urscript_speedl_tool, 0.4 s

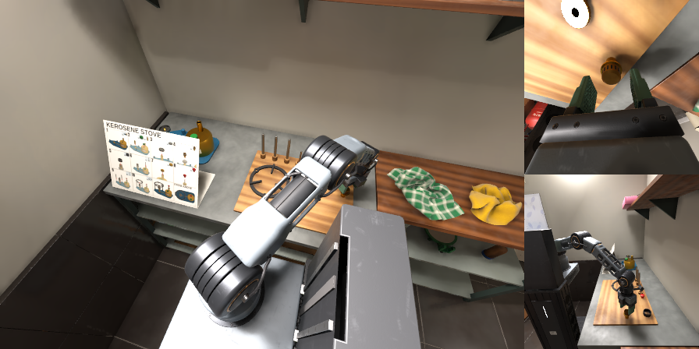R 352 750 525, 0 100 0, 91 0 42, 54. Base. Head -75 52. Camera 835, 0 79 61, 100 0 0

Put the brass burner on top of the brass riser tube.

speedl(in_tool([0.000, 0.001, 0.006, 0.00, 0.00, -0.18]), a=5)
rq_move(108)
set_base([0.000, 0.000, 0.000])
set_head([0.00, 0.00])
